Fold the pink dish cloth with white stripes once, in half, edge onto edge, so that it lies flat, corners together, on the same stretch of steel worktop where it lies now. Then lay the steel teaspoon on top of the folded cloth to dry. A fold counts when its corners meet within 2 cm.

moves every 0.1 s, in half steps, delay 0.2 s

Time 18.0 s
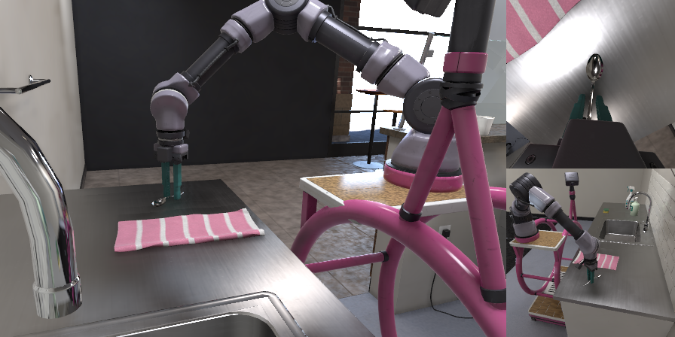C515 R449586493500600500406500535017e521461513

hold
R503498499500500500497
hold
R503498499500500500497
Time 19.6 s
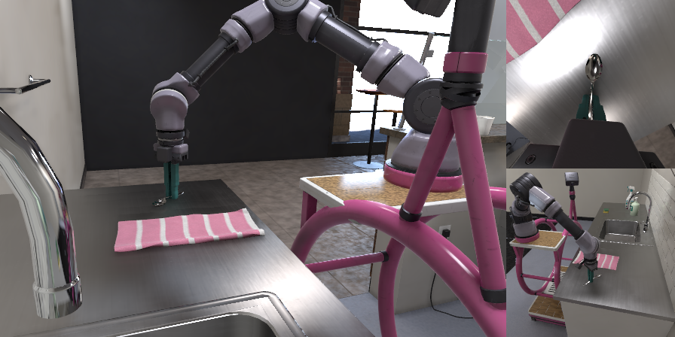C515 R449586493500600500406500535006e521460513

R503456495
R510436481500506500500
R520434463500510500500
R530446436500512500500
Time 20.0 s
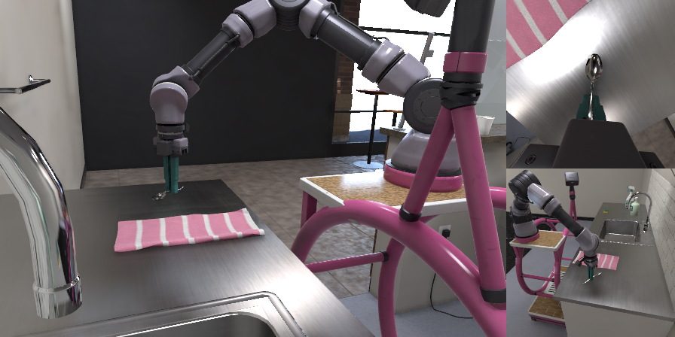C515 R449581493500600500406500535006e522458512

R540466416500516500500
R546484404500516500500
R547492402500516500500
R547498402500514500500
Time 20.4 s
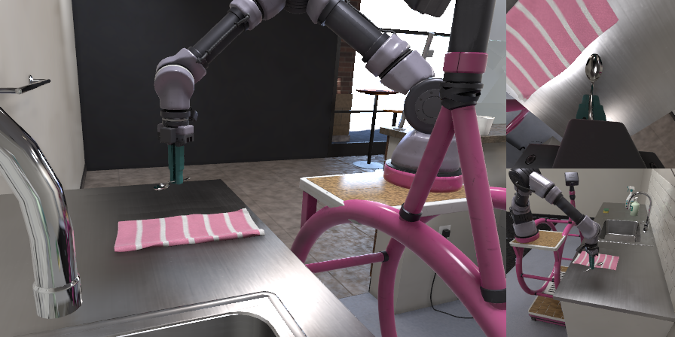C515 R456571479500600500411500545006e527448506

R547500402500514500500
R548510405500516500500
R544522411500516500500
R532542433498512499500
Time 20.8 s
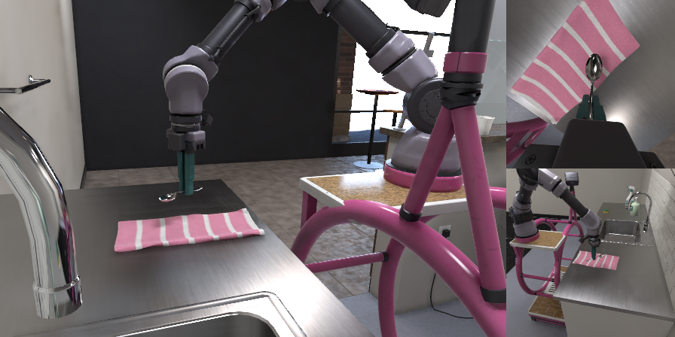C515 R465572458500600500416500554006e529443494

R521556457498506499500
R510552481
R505538492
R503518499
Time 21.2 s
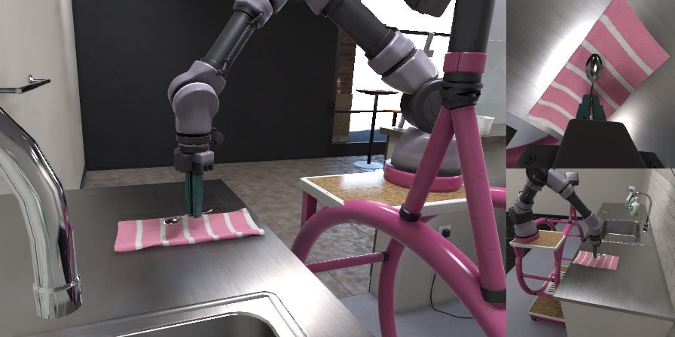C515 R471581446501600500420500560006e525445484

hold
hold
hold
hold
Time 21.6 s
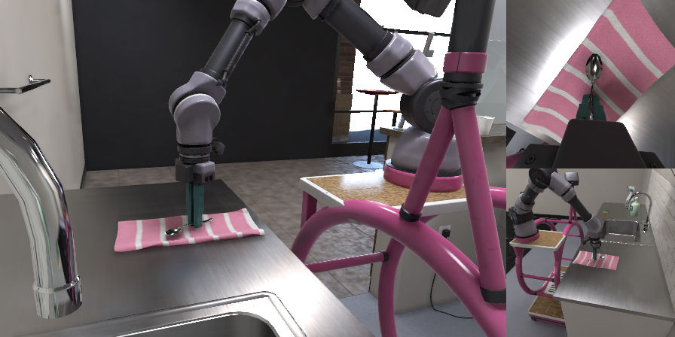C515 R471585446500600500420500560006e523448483

R501498498500500500530
hold
hold
hold
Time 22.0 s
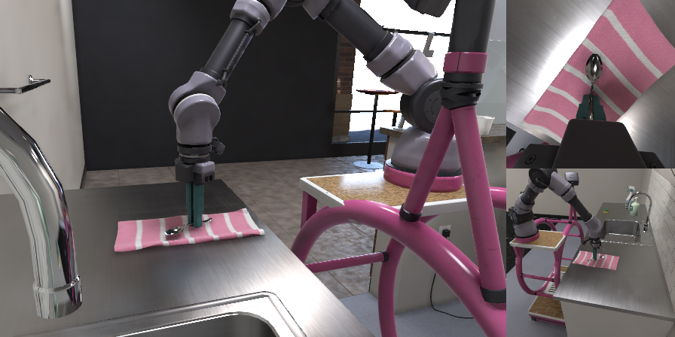C515 R471585446500600500420500560006e523448483

hold
hold
R502488501
R503468499
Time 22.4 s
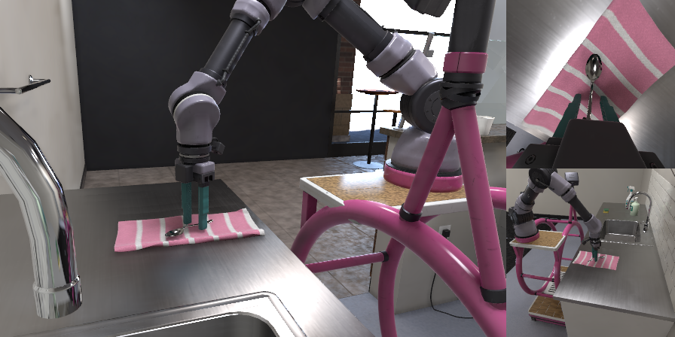C515 R471585446500600500420500560036e523448483

R501444498
R501420498
R502408501
R503404499
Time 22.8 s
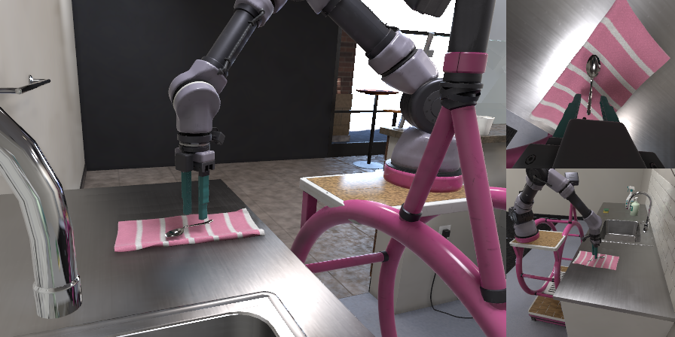C515 R471577446500600500420500560036e526445484

R503416499e540464512
R501432498e531474508
R501456498e518484505
R501478498
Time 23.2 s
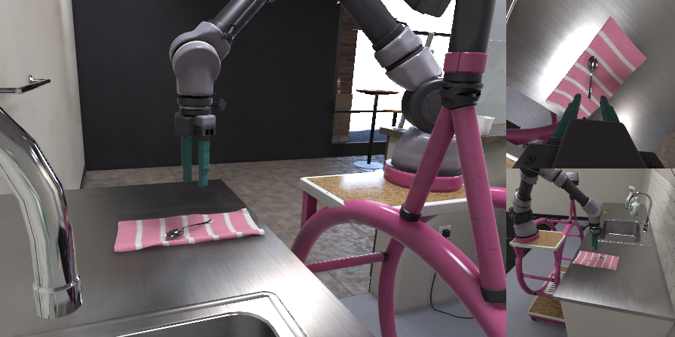C515 R472559446500600500420500560036e535435486

hold
hold
hold
hold
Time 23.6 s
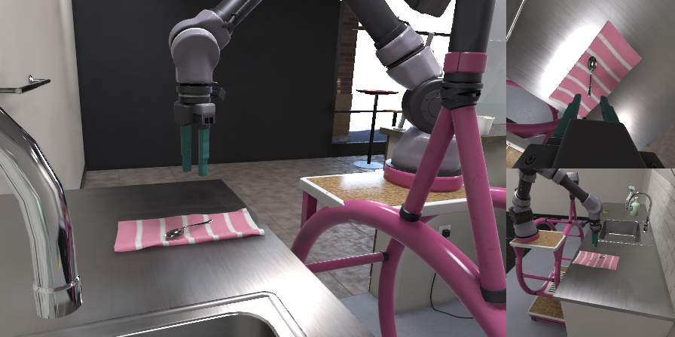C515 R471555446500600500420500560036e538433487

hold
hold
hold
hold
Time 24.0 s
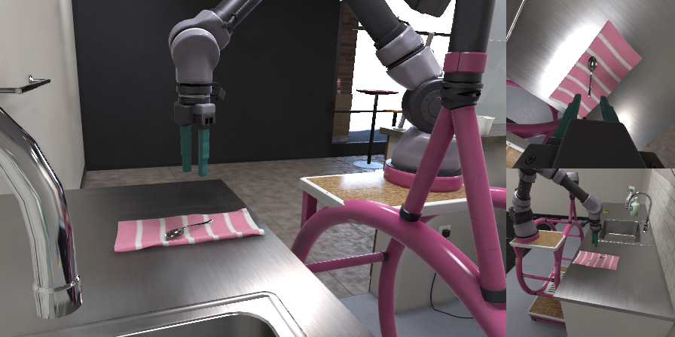C515 R471555446500600500420500560036e538433487

hold
hold
hold
hold
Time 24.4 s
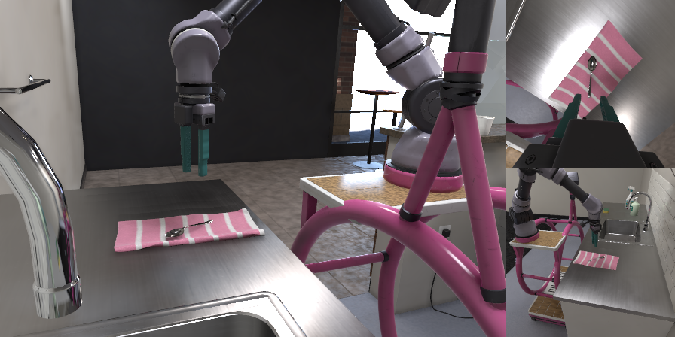C515 R471555446500600500420500560036e538433487

hold
hold
hold
hold
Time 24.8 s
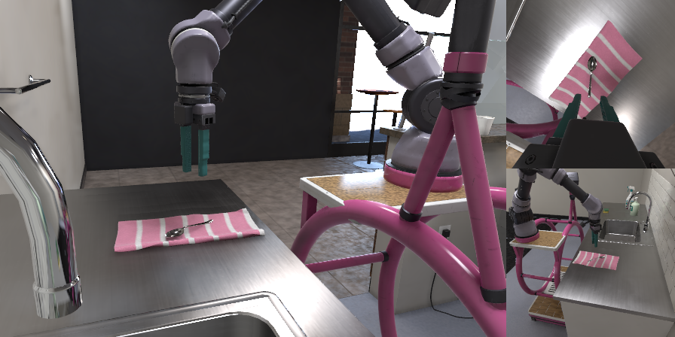C515 R471555446500600500420500560036e538433487

done
